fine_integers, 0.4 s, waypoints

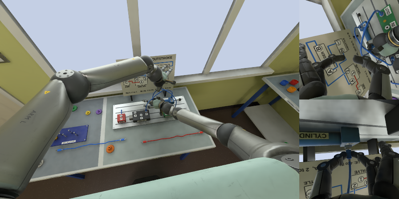R 715 -149 78, 79 26 -55, -30 95 3, 7, tips 0 -14 144, 23 79 145, 0 11 147, -23 78 145. L 683 -204 291, 49 -38 -79, -62 49 -62, 17, tips 0 18 129, 23 -102 129, 0 -17 130, -23 -102 129. Base. Camera 134 -16 845, 61 -11 -79, -18 -98 0
71452,-14851,7805,-3083,21356,2050,673,0,-1388,14433,2303,7852,14455,0,1055,14651,-2303,7789,14525,68274,-20392,29053,-11929,24519,-8422,1697,0,1788,12855,2303,-10234,12900,0,-1678,13046,-2303,-10229,12943,0,0,0

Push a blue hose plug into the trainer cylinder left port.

71473,-14913,8669,-2961,21245,2028,0,0,1181,13078,2303,7815,14472,0,-3195,11457,-2303,7824,14489,68151,-20369,29122,-12055,24476,-8383,1733,0,1758,12915,2303,-10219,12913,0,-1690,13038,-2303,-10258,12916,-14,-16,-4
